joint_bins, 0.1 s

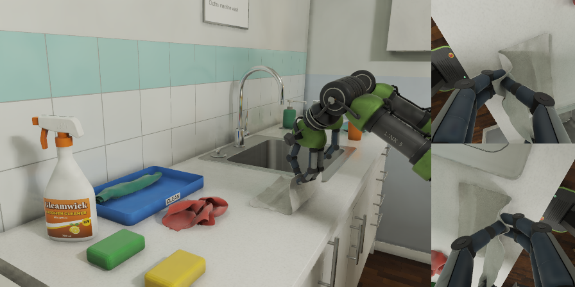R joints -12 17 104 8 -75 171, 615 -87 103, 9 4 -100, -92 -39 -10, 0, tips 0 -5 142, 12 4 144, -12 4 144. L joints -9 13 108 10 -74 168, 601 113 97, 11 -5 -99, 91 -39 12, 0, tips 0 5 142, 12 -5 145, -12 -4 145. Torso joints 694. Base. Camera 339 912 381, 53 -82 -24, -84 -55 1

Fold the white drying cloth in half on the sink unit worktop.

128 135 115 127 127 128 0 128 128 128 128 128 128 128 128 128 128 136 114 126 125 128 0 128 128 128 128 128 128 128 128 128 128 128 128 128
